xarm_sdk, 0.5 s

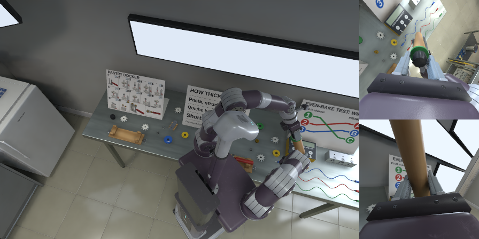R 478 -129 247, 96 14 22, 2 -89 45, 44. L 428 -51 400, 26 -45 -86, -36 -87 34, 46. Base. Camera -329 -184 1474, 27 43 -86, 83 -56 -2
right.set_servo_cartesian([478.1, -129.0, 247.0, 63.8, -59.7, 121.2])
right.set_gripper_position(394)
left.set_servo_cartesian([428.4, -50.6, 399.8, 158.2, -22.6, -13.9])
left.set_gripper_position(412)
base.move(0.0, 0.0, 0.0)

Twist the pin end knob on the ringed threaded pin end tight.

right.set_servo_cartesian([478.2, -128.9, 247.7, 63.6, -59.7, 121.4])
right.set_gripper_position(301)
left.set_servo_cartesian([428.3, -51.0, 399.7, 173.9, -30.7, -47.7])
left.set_gripper_position(88)
